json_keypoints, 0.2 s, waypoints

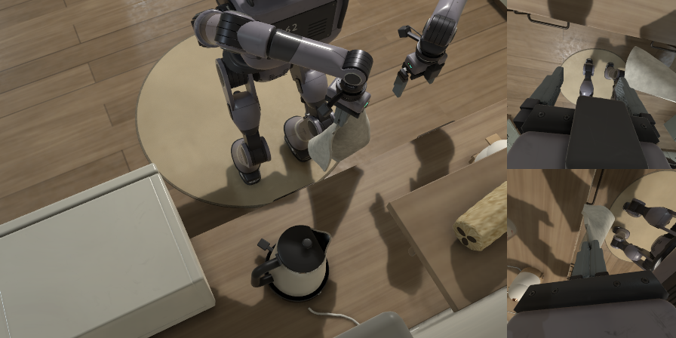R 482 -62 1097, 0 -1 -100, -88 -48 1, 5. L 458 185 1070, 0 0 -100, 0 -100 0, 94. Camera 979 -523 2121, -41 17 -90, 42 91 -2
{"right": {"points": [482.6, -61.4, 1217.3, 493.1, -56.5, 1097.2, 471.5, -68.3, 1097.4]}, "left": {"points": [457.8, 184.7, 1190.4, 457.8, 127.6, 1070.5, 457.8, 241.6, 1070.4]}}

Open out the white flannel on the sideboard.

{"right": {"points": [466.0, -62.8, 1175.3, 476.2, -60.7, 1055.1, 452.6, -65.8, 1055.5]}, "left": {"points": [457.9, 184.4, 1190.6, 457.9, 127.4, 1070.6, 457.9, 241.4, 1070.6]}}
